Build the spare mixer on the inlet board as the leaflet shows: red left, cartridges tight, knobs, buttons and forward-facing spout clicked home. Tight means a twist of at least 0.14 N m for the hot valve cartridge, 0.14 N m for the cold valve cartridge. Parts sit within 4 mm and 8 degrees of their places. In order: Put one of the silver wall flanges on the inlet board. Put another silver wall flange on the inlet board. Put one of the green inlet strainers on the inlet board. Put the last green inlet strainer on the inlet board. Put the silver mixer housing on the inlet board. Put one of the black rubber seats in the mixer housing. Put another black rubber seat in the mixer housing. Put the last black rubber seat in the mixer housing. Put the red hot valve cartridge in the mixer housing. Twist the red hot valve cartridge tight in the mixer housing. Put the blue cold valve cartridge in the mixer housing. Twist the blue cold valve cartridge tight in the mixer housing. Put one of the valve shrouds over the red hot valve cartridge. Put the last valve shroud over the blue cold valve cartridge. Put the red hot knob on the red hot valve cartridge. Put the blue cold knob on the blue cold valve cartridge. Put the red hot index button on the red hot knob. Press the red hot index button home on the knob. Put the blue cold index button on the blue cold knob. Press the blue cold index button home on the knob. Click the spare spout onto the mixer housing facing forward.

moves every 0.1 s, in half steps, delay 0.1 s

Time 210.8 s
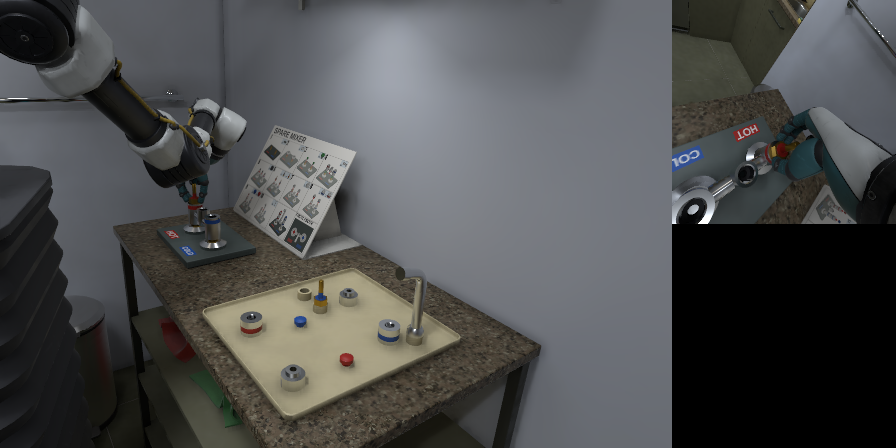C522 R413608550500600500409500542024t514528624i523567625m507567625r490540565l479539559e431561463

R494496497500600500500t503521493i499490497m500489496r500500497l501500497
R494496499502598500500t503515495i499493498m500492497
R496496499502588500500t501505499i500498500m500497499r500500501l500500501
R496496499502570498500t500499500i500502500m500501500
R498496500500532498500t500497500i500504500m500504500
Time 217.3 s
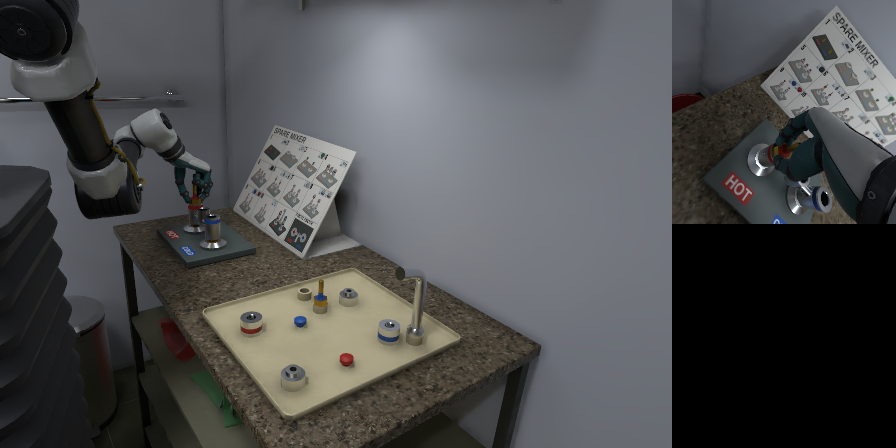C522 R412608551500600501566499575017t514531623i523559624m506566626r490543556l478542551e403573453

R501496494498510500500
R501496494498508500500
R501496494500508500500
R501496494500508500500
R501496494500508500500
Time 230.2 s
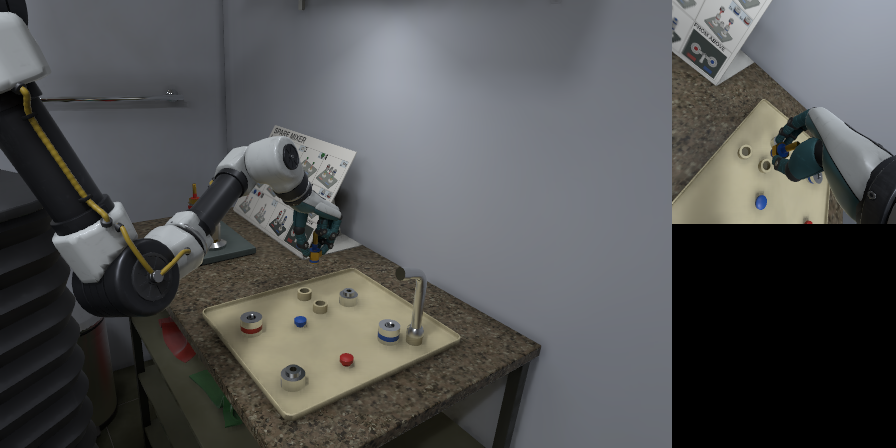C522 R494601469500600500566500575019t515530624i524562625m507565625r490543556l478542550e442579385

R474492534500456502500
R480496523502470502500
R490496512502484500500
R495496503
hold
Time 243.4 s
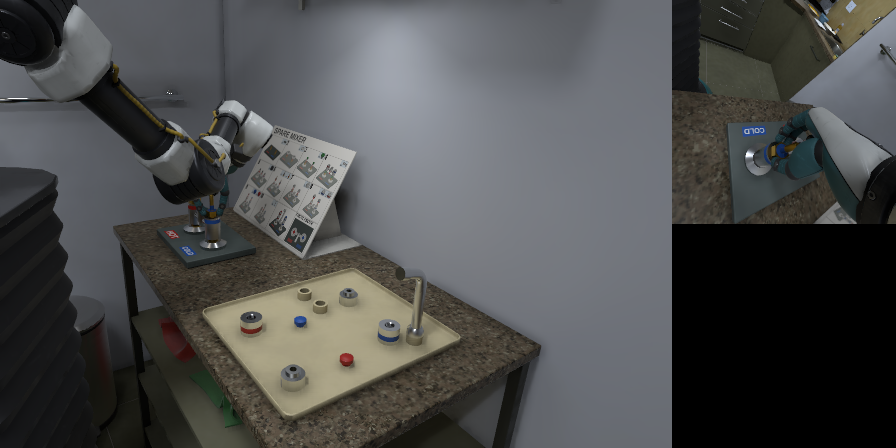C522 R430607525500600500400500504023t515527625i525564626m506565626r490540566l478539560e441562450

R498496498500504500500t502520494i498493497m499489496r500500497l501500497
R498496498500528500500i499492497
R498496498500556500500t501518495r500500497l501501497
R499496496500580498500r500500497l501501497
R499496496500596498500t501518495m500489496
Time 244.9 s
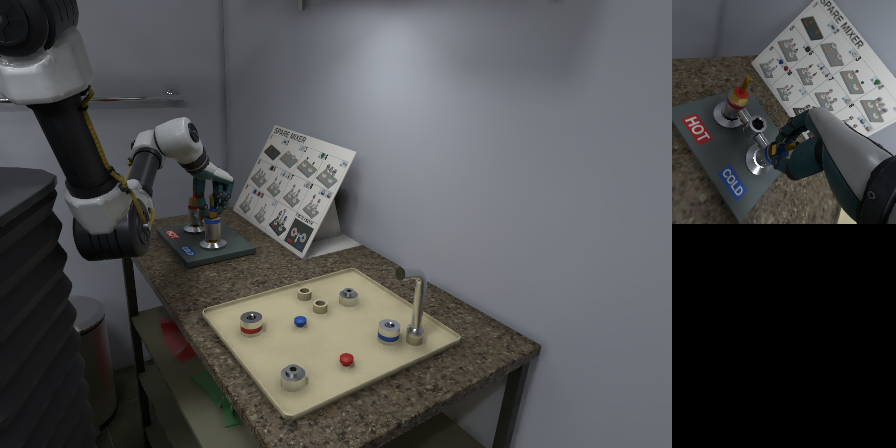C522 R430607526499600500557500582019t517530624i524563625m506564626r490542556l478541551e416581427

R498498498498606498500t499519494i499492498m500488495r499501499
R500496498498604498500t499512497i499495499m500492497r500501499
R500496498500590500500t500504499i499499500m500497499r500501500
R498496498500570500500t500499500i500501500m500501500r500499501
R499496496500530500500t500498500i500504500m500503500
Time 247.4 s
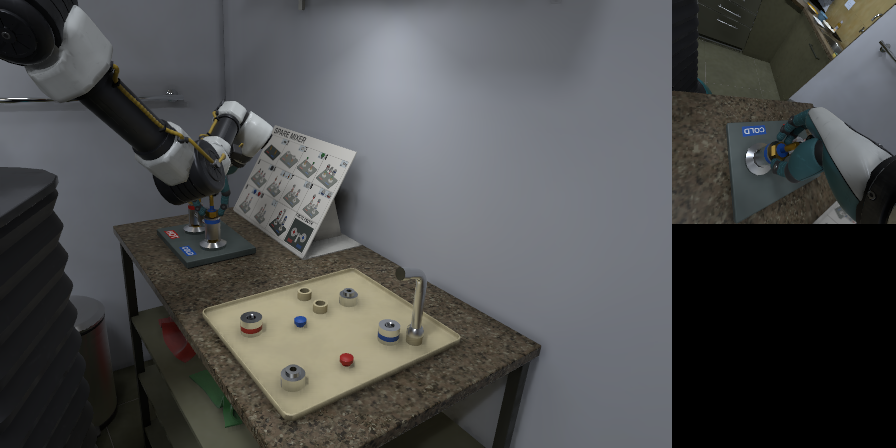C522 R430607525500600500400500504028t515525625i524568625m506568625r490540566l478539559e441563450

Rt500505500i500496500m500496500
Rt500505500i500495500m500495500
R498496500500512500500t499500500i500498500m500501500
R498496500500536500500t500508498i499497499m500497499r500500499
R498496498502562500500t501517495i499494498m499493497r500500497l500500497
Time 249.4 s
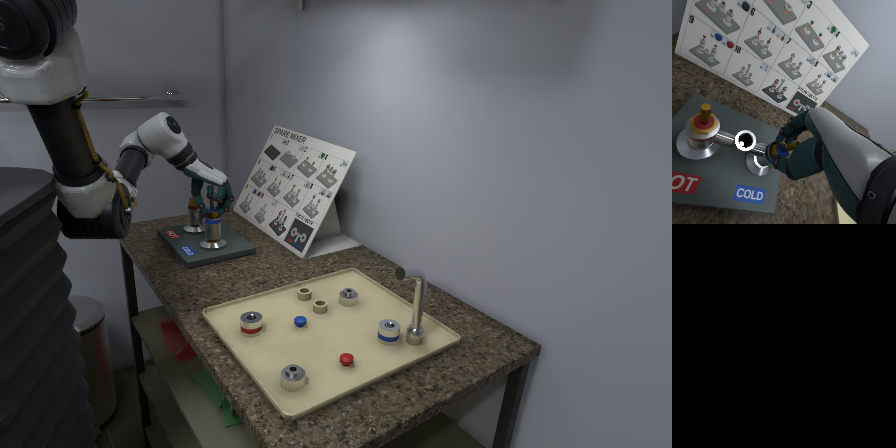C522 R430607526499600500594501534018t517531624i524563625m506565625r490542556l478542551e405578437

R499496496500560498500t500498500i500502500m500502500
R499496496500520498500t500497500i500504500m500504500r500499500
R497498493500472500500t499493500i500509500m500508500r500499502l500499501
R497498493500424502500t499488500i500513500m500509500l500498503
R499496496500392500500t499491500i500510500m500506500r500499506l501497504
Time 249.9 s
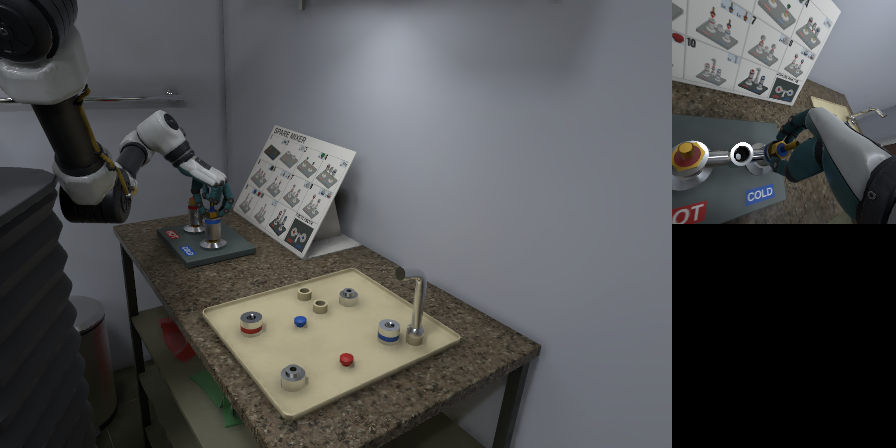C522 R430608525500600500599500515032t516524625i524570625m506572625r490541557l478541552e403573444

R498496498500380500500t499496500i500504500r500499504l501499505
R498496500502378500500
R498496500502380500500r500500502l500500503
R498494500502382500500
R496494499502384500500r500500502l500500502
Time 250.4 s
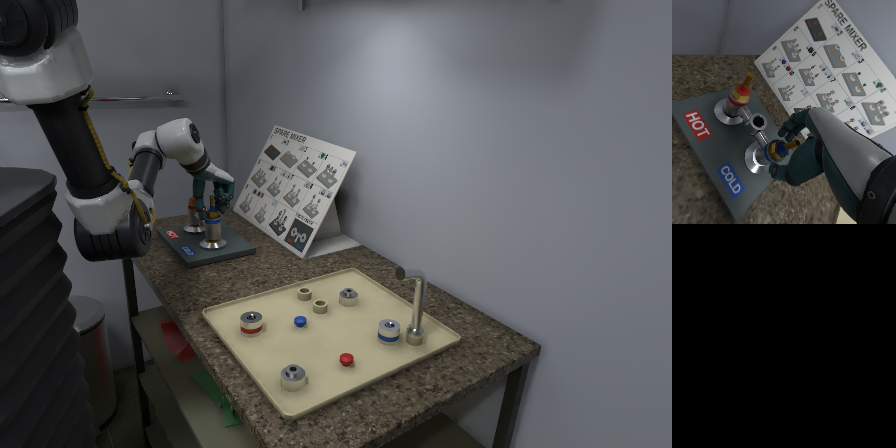C522 R431608525500600499537501593043t515518625i524576625m506576625r491540563l479539558e417582427

R496494499502386500500r500500502
R496496499502388502500
R498494500500390502500r499501501
R498494500500388502500r499501501
R498494500500388502500t500502500i500499500m500499500
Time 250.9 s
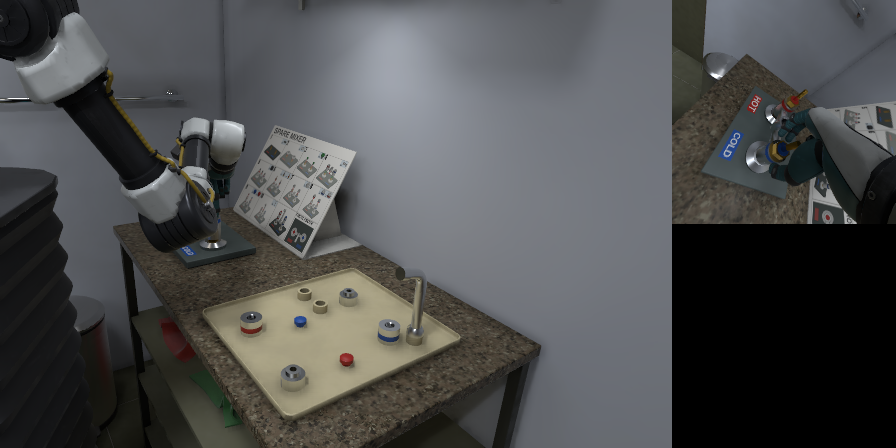C522 R431608525502600499441501581043t515518625i524576625m506576625r490540565l479539559e443575428

R498494500499396504500t500506500i500495500m500495500
R498494500499406504500
R496494499500426502500t500505500i500496500m500495500
R496494499500448502500t500505500i500496500m500495500
R496494497500470500500t500505500i500496500m500495500
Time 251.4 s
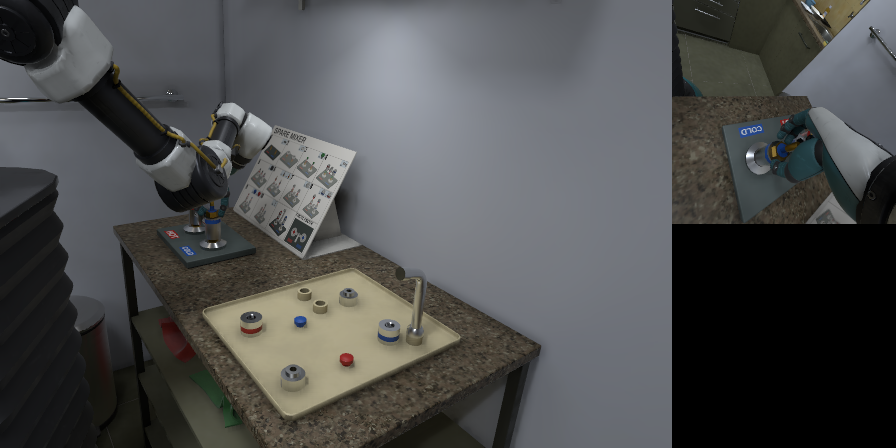C522 R430608525500600500400500510030t515525625i524570625m506569625r490540566l479539560e441563448

R498494498500486500500t500505500i500496500m500495500
R499496496t499500499i500496500m500495500
Ri500496500m500495500
Ri500496501m500500499
R498496498500518500500i500496500m500501499
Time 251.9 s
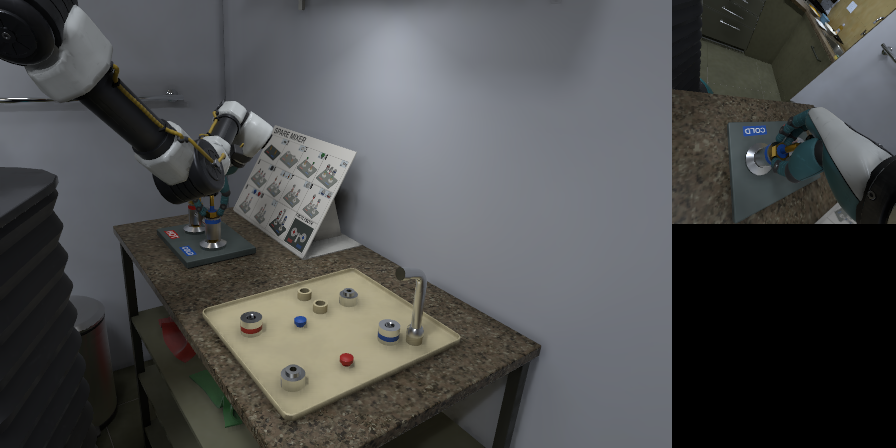C522 R430607525500600500400500504024t515526624i524564625m506564626r490540566l479539560e441562450

R498496498500544500500t500500501i500494500
R498496498500572500500t501504500i499497499m500498500
R498498498500592500500t501511498i498495498m500494499r500500498l500500498
R498498498502602500500t502518495i498493497m500491497r500500497l501500497
R496498497502606500500t502521493i498489496m500489495
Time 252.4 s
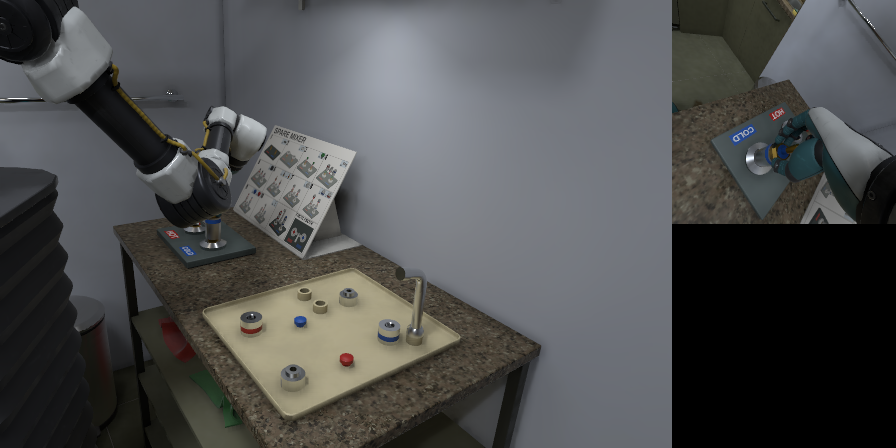C522 R430607525500600499417500556021t515527624i524562625m506565625r490540565l478539558e446568438

R496498497500604500500t502520493m499488495r500500497l501501497
R496498497500604500500t502521493i498488496m499486495r500500497
R498496500500606498500t502520494l500500498
R498496498500608498500r500501497l500500498
R498498498498606498500
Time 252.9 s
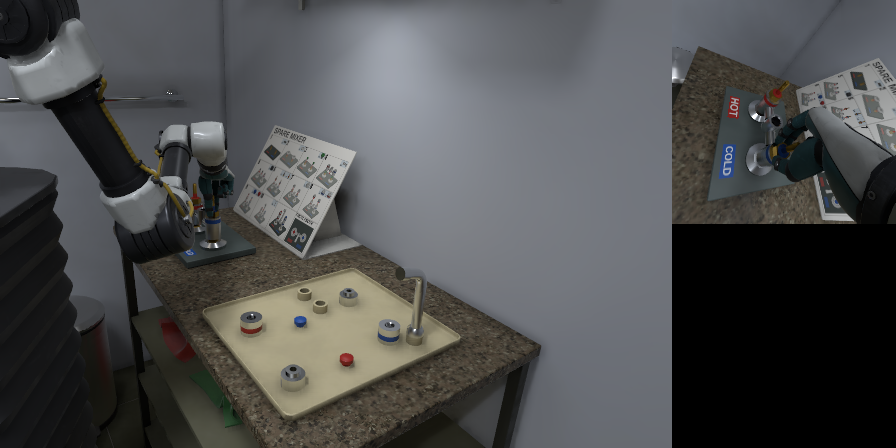C522 R430607525499600500497500600018t515530624i524560625m506565626r490540560l479540555e434579424

R500498498498606498500r500501497l500501498
R500498498498606498500
R501498496498608498500
R501498496498606500500t499520493r500501498l500501498
R499498496498606500500t498519494i498490497m500487495r500501499
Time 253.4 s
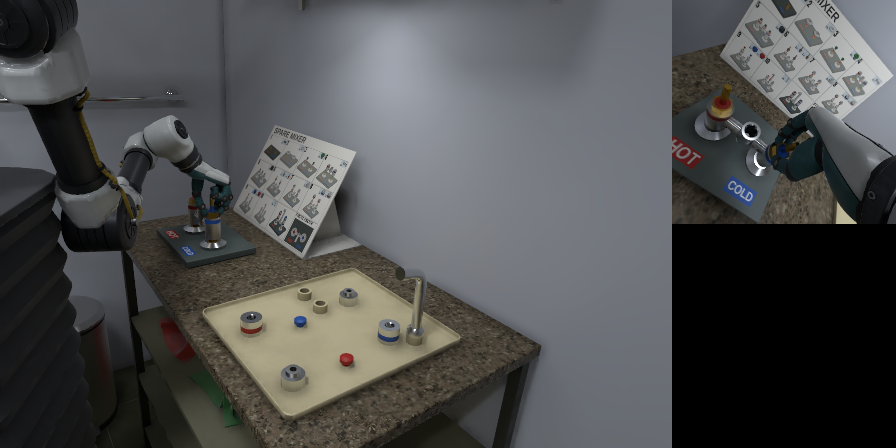C522 R430607526499600501579500561018t517529624i524560625m506564625r490541557l478541552e410580431

R499498496498598500500t499509498i499495499m500494498l501500500
R499498496498582500500t501500500i500501500m500501500r500499501l500499501
R499498494498548500500t500498500i500503500m500503500
R497498493498506500500t500496500i500505500m500504500l500500501
R497498495498456500500t499489500i501514500m500511500r500500502l500500502
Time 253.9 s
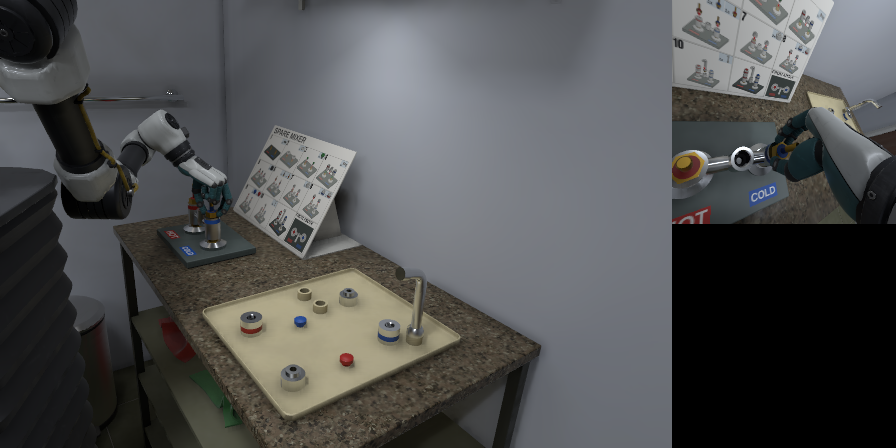C522 R430608526500600501600500500023t517527624i525563625m506566626r490541557l478541552e403572446

R497496495500412500500t498490500i500515500m500509500r500499504l500500503
R499496496500388500500t499494500i499510500r500498504l500499503
R501494496502380500500t499499500i499502500r500500506l500500503
R498494500502378500500i499499500r500501504l501498503
R498494500502380498500r500501503l501499503
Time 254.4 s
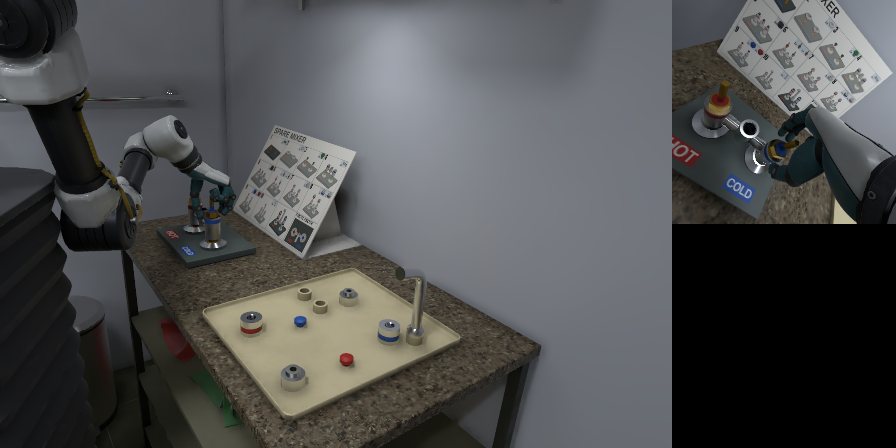C522 R430608525500600499558501581044t516517624i524577625m506576626r490540564l478540557e414581428

R498496500502384500500r500500502l501499503
R496496499502386500500
R496494499502386502500
R496494499502388502500
R498492500502390502500
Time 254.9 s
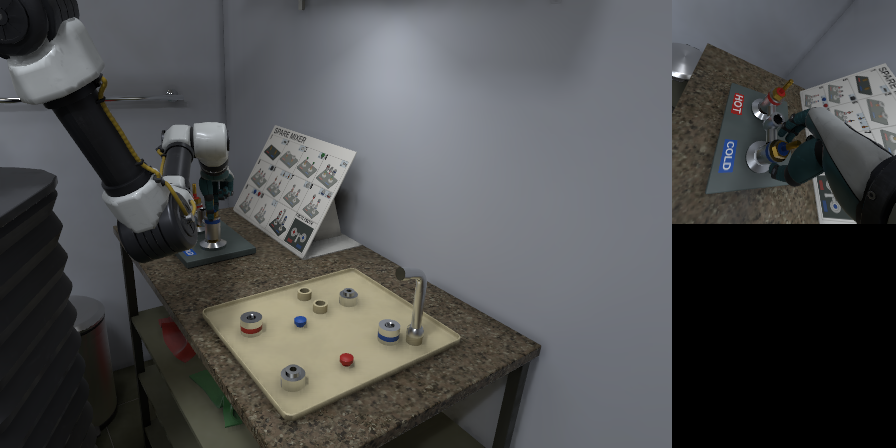C522 R430608525501600499471501596044t515518624i524576625m506576626r490540566l479539559e435578425

R498494500500388502500
R498494502500390502500t500505500i500495500m500495500
R498492502502398502500
R498492500502410502500t500505500i500495500m500494500
R498494500500432502500t499504500i500495500m500494500
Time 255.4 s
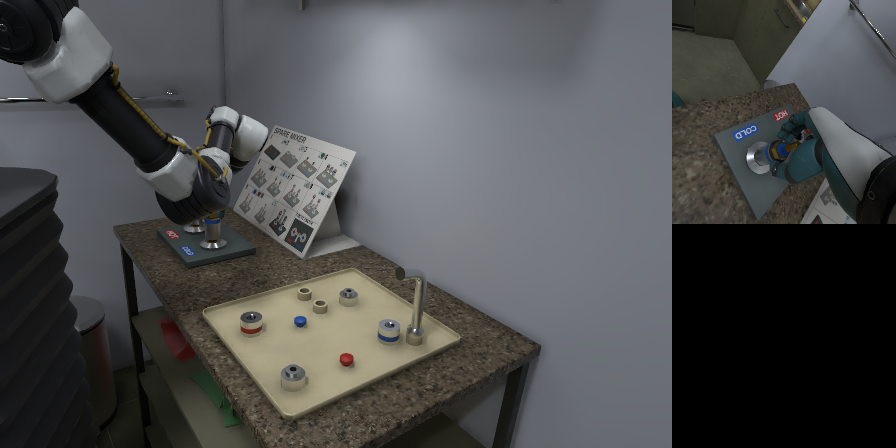C522 R431608525501600500405501532035t516522624i524572625m506572626r490540566l479539560e445567440

R496494499500454502500t499504500i500495500m500494500
R498494498500476500500t500504500i500495500m500494500
Rt500505500i500494500m500494500
R499496496t500505500i500494500m500499500
Rt500503499i500498499m500497498
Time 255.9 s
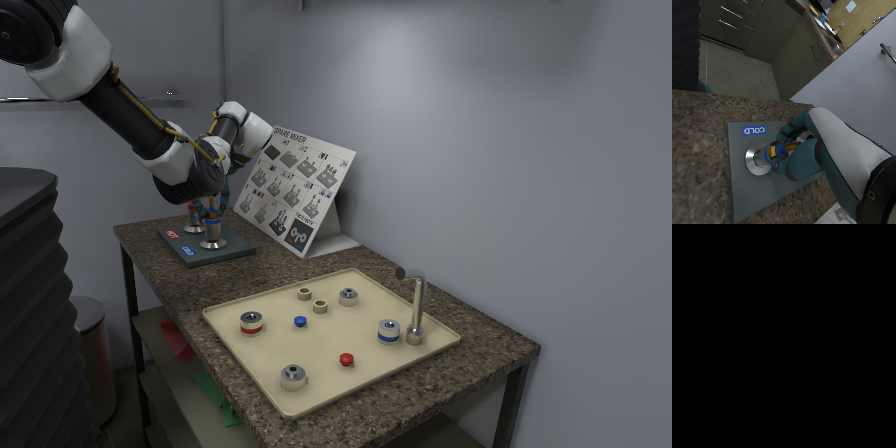C522 R430607525500600500400500504023t515527625i524565626m506565626r490540566l479539560e441563450

R498496498500502500500t501512497i499495498m500493497r500500498l500500499
R500498498500524500500t502520494i498492497m500489496r500500497l501500497
R500496498500552500500t502516495i499493498m500491496
R499496496500580500500t502517495i499492498m500490496r500500497l501500497
R499496496500596500500t502518494i499491497m500489495r500500497
R497496495500604500500t502520493i498490497m499488495r500500497l500500498
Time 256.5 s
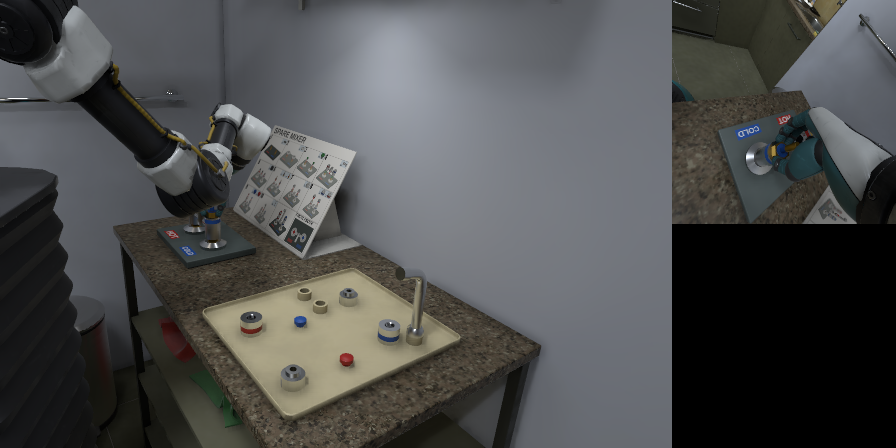C522 R430608525500600500410500544020t515529624i524564625m506565626r490540562l479539556e446569437

R496496497500606500500t503521493i498490497m499487495r500500497l500500498
R496496497500606500500l500501498
R496496497500608498500r500501497l500501498
R496496497500608498500
R498496498500606498500
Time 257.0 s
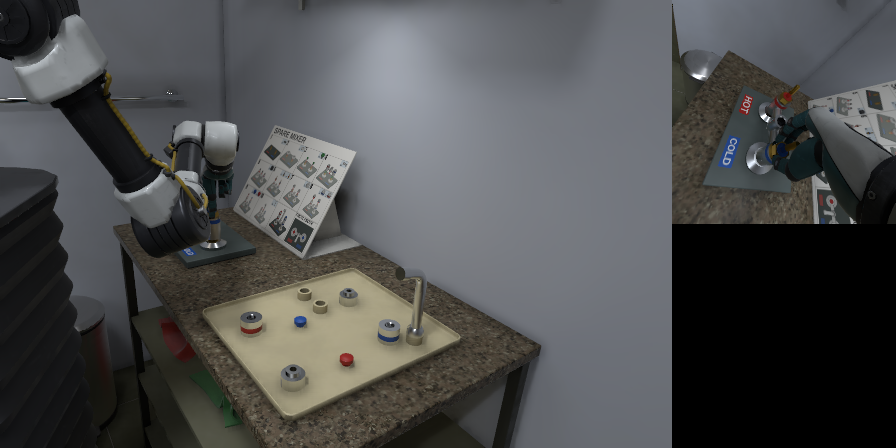C522 R430608525500600499474501597019t516530624i524563625m506565626r491540559l479540553e438578425

R498496498500606498500r499501499l500501499
R498496498500608498500
R498498498500608498500t500519494l500501499
R498496498498608498500r500501499l500501499
R498496498498606498500
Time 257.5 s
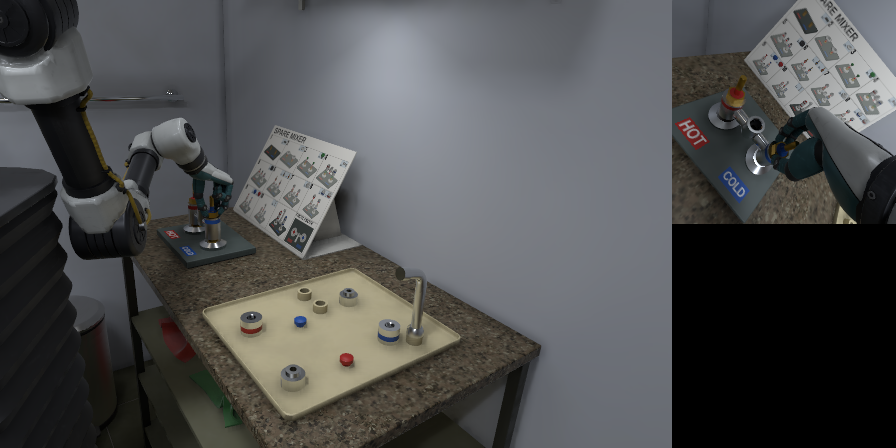C522 R430608525499600500570500571019t517530624i524563625m506564625r490542557l478541551e409580432

R500498498498604498500t499516495i498492497m500489496
R500496498500592500500t500506498i499497499m500496498
R498496498500574500500t500499500i500501500m500501500r500499501
R499496496500536500500t500498500i500504500m500504500l500499501
R499496496498492500500t500496500i500505500m500505500
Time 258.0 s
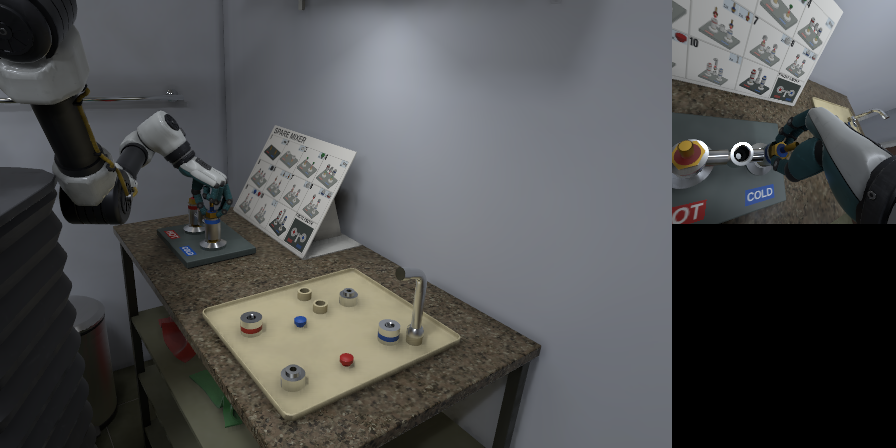C522 R430608526500600500600500504021t517528624i524564625m506565625r490542556l478542551e403573445

R499498496500442500500t500489500i500512500m500512500r500499502l500499501
R499496496500402500500t499490500m500510500r500499506l501497503
R499496496500382500500t499494500i500506500m500505500l501499505
R498494498502378500500t499499500
R498496500502380500500r500500502l501500503
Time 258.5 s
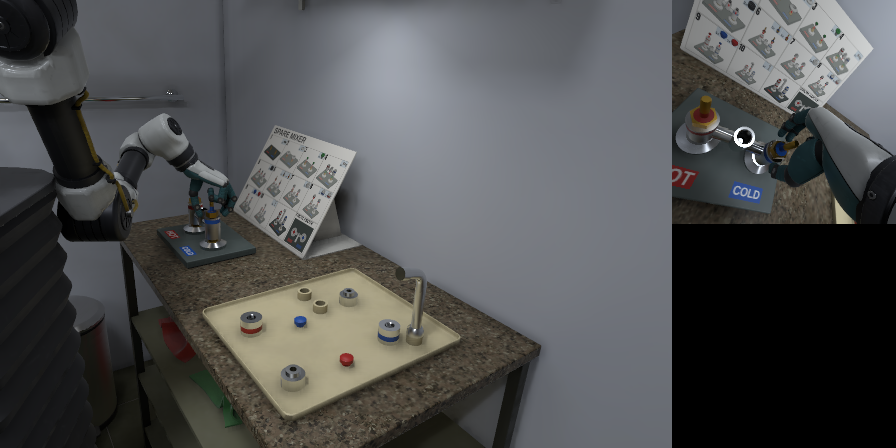C522 R430608525500600499583501555044t516517624i524576625m506577625r490540562l479539555e407579434

R498496500502384498500r500500502l500500502
R496496499502384500500r500500502l500500502
R496494497502386502500r500500502l500500502
R496494497502388502500
R498494500502388502500
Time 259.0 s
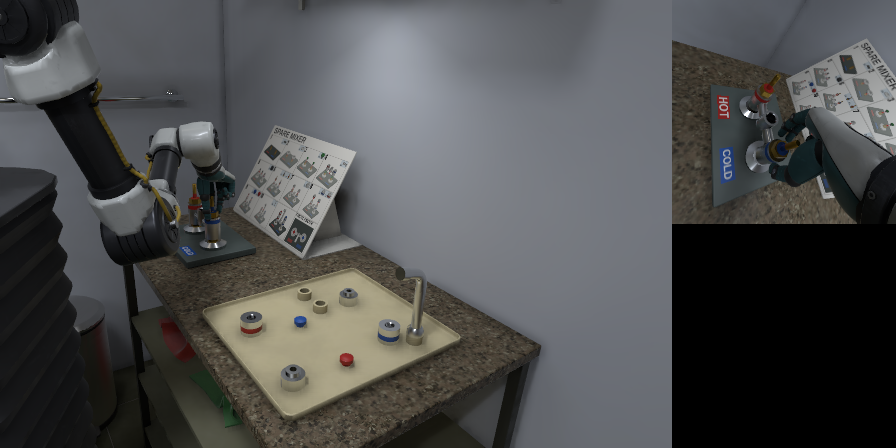C522 R431608525501600499495501600044t515518624i524576625m506576625r490540565l479539559e432580424

R498494500502388502500
R498494500500388502500
R498494500500392502500t500505500i499495500m500495500
R498492502502402502500
R496492501502416502500i500496500m500495500
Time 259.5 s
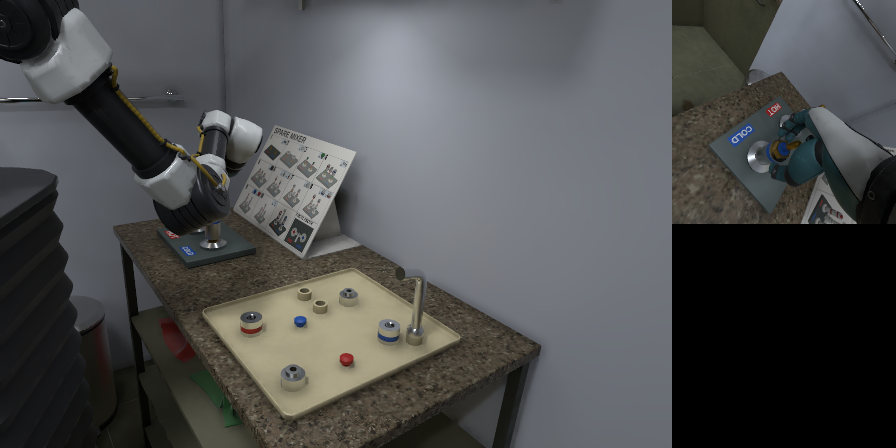C522 R431608525501600499414502551041t515519624i524575625m506575625r490540566l479539559e446569437

R496494499500438502500t500504500i500496500m500495500
R496494497498460502500i500496500m500495500
R499496496500482500500t500504500i500496500m500495500
R498496498500494500500t499504500i500496500m500495500
Rt499504500i500496500m500495500
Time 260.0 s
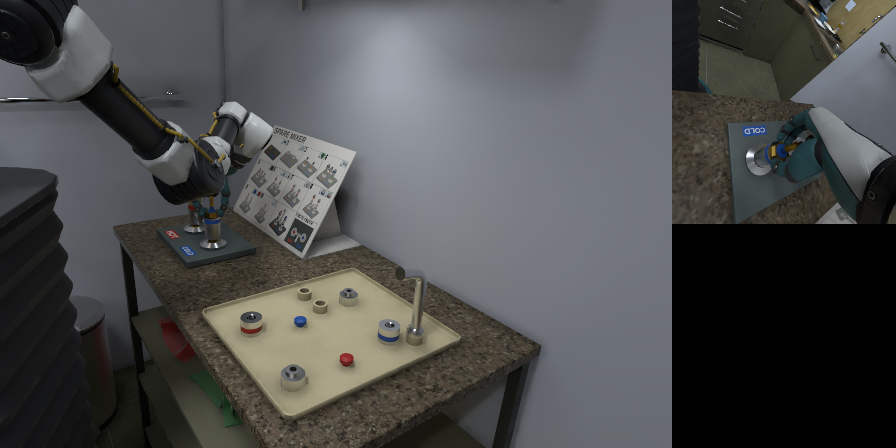C522 R430608525500600500400500504026t516526624i524567625m506566625r490540566l479539559e441563450

R498496498t500504500i500496500m501500500
R498496498500510500500t500499500i500496500
R500498498500534498500t500502499i500499500m500497499
R498498498500558498500t501511497i499497499m499492497r500500499l500500499
R498498498500578500500t502519495i499494498m499489496r500500497l500500497
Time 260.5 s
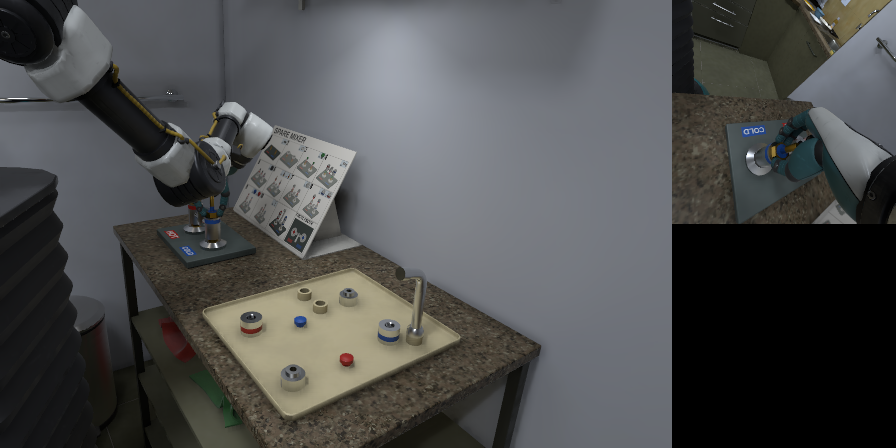C522 R430608525500600500401500514024t515526625i524564626m507566626r490540566l479539559e442564447

R498498498502590500500t503524493i498490497m499487495l501500497
R498496498502596500500t502522493r500500497
R496496497500596500500r500500497l501501498
R496498499500598500500m500486494l500500498
R498498500500594498500t500513496i499494498m500491497
